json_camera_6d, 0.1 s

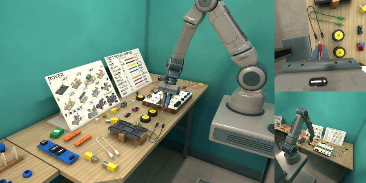R 150 78 1170, -21 97 8, -84 -22 50, 10. Base. Camera 609, 2 -93 -38
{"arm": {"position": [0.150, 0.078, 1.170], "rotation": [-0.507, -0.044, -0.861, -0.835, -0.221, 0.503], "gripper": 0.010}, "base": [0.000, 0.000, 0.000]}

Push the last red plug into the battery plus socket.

{"arm": {"position": [0.153, 0.045, 1.166], "rotation": [-0.503, 0.134, -0.854, -0.857, -0.202, 0.473], "gripper": 0.000}, "base": [0.000, 0.000, 0.000]}
